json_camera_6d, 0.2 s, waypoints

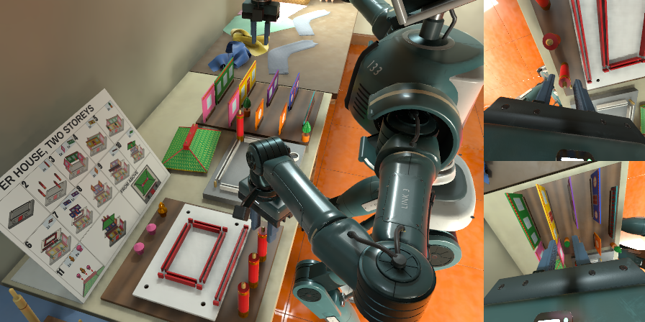R 60 -399 1249, 1 76 65, 95 19 -23, 30. L 47 148 815, 0 76 65, -67 -48 56, 37. Base. Camera 749, 0 -76 -65
{"right": {"position": [0.060, -0.399, 1.249], "rotation": [0.300, -0.624, 0.722, 0.954, 0.192, -0.231], "gripper": 0.030}, "left": {"position": [0.047, 0.148, 0.815], "rotation": [-0.739, 0.441, -0.509, -0.673, -0.481, 0.562], "gripper": 0.037}, "base": [0.000, 0.000, 0.000]}

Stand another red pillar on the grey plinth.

{"right": {"position": [0.060, -0.399, 1.249], "rotation": [0.300, -0.624, 0.722, 0.954, 0.192, -0.231], "gripper": 0.030}, "left": {"position": [0.047, 0.167, 0.831], "rotation": [-0.739, 0.441, -0.509, -0.673, -0.482, 0.561], "gripper": 0.037}, "base": [0.000, 0.000, 0.000]}
